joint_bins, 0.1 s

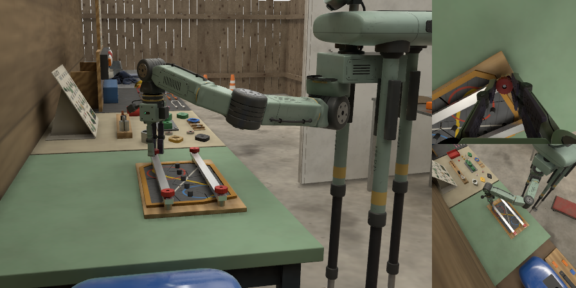R joints -37 96 77 92 -96 -103 153, 757 -84 60, 0 0 -100, -49 -87 0, 29. Torso joints 620. Base. Camera 864 1446 428, -19 -96 -22, -98 19 0

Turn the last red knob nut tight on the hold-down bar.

128 128 128 128 128 128 130 40 128 128 128 128
